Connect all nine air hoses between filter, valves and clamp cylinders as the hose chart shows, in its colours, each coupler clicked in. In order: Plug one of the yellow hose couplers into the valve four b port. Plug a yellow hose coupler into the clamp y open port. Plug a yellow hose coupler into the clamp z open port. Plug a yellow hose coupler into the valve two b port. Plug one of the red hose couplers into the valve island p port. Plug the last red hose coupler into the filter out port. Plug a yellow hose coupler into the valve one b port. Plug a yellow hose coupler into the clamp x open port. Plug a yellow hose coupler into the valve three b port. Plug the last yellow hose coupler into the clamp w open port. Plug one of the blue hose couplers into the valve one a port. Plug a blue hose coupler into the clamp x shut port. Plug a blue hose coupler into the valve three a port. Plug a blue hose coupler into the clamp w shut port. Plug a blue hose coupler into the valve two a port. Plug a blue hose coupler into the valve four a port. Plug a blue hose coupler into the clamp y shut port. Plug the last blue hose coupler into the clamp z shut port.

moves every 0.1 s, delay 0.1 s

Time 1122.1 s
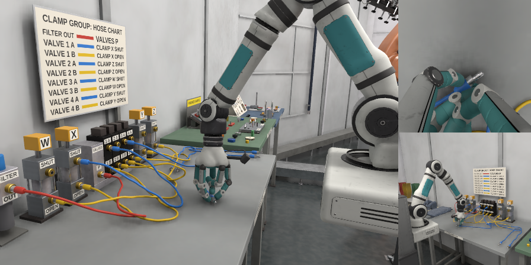C512 R508593459499598482403495477016t500488642i480506593m509514647r489516646l512503624e565451444

Rt500507495r497501501
Rt500503497m501495497r500496501
Rt500498499m500493496r503492500
Rt500494500m499490496r503492500
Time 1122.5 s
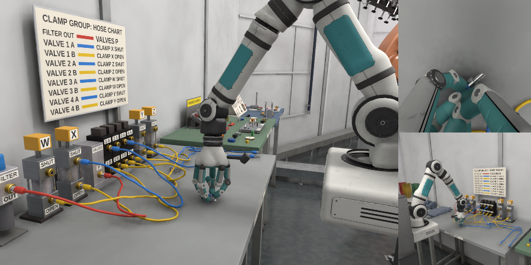C512 R508593460499598482403494477016t500489640i480506593m511514647r488516647l512503624e565451444

Rt500493500m498490496r504492500
hold
Rt500507497m498505502r501501499
Rt500487501m498512505r498507500
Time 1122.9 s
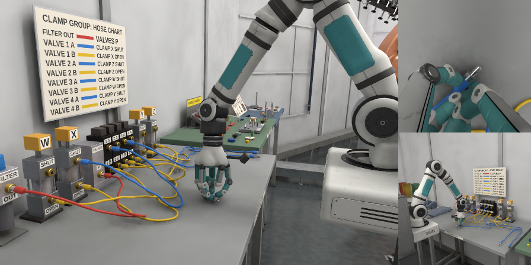C512 R508593460499598482403494477012t500483640i480506593m510508644r491510647l512503624e565451443

Rm497517505r498509500
Rt500487501m500506502r497508500
R501499500t500500497m501497499r497506500
Rt500506497m502493498r497501500
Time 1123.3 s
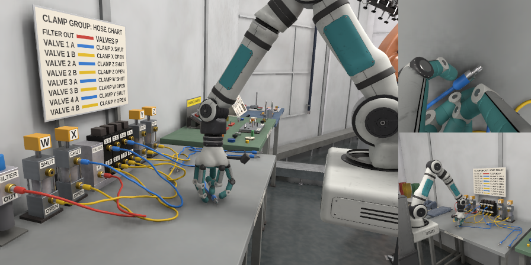C512 R508593459499598482403495477031t500471641i480506593m508520649r490518646l512503624e565451444

Rt500504501m501494498r500497500
Rt500498506r501494500
Rr503492500
Rr503491500
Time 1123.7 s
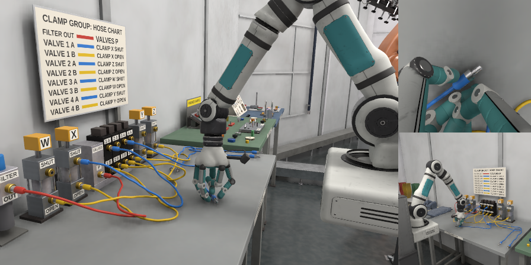C512 R508593459499598482403495477024t500473644i480506593m510514647r490514647l512503624e565451443

Rr503492500
Rr503494499
Rr501500499
Rr499505500
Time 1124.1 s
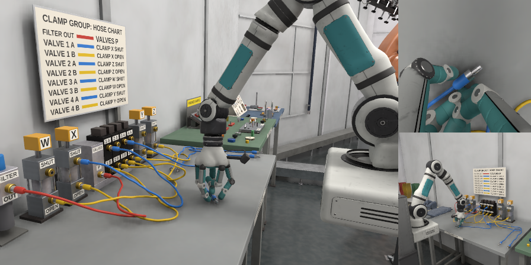C512 R508593459499598482403495477020t500473645i480506593m510513647r493507646l512503624e565451443

hold
R501498500t500500501r498505501
R501497500t500501501
Rt500502501
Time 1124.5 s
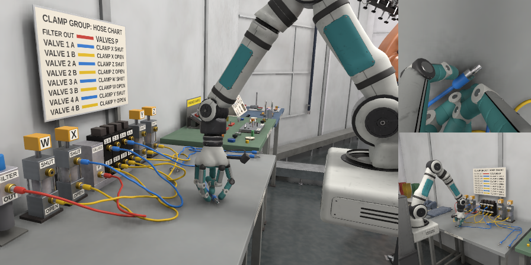C512 R508593459499598482403495477023t500473646i480506593m510513647r491513647l512503624e565451443

R502498499
R503499498t500500501
R503499497
hold
